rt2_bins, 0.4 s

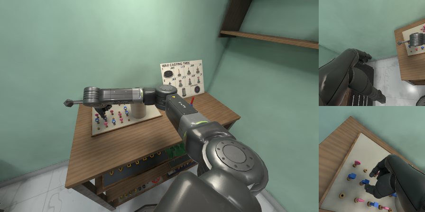R 624 -209 67, 0 0 -100, 86 -51 0, 10, tips 15 29 124, 15 65 126, 6 43 74, -10 40 66, -21 39 59. L 367 50 510, 0 1 -100, -100 0 0, 96, tips 15 12 123, 21 -106 124, 4 -106 125, -13 -107 122, -28 -104 102. Head -49 37. Camera 96 -67 532, 48 -60 -64, -75 -66 6

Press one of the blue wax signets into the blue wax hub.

0 128 128 110 128 128 128 229 128 128 128 128 128 128 128 128 128 128 128 128 128 128 128 128 128 128 128 128 128 0 128 128 128 128 128 128 128 128 128 128 128 128 128 128 128 128 128
